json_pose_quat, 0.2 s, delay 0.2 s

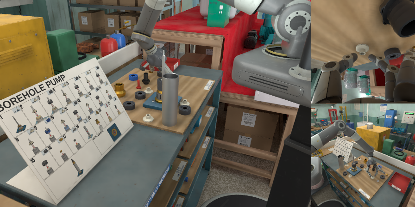R 641 -44 54, -10 -53 -84, 96 -26 5, 31, tips 0 -29 176, 30 121 161, 0 26 178, -30 122 159. Base. Camera -238 860 546, 65 -60 -47, -68 -73 0
{"arm": {"position": [0.641, -0.044, 0.054], "rotation": [0.191, 0.765, 0.578, -0.209], "gripper": 0.031, "thumb": [0.000, -0.029, 0.176], "index": [0.030, 0.121, 0.161], "middle": [0.000, 0.026, 0.178], "ring": [-0.030, 0.122, 0.159]}, "base": [0.000, 0.000, 0.000]}

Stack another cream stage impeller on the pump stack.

{"arm": {"position": [0.640, -0.043, 0.041], "thumb": [0.000, -0.028, 0.176], "index": [0.030, 0.123, 0.158], "ring": [-0.030, 0.126, 0.156]}}
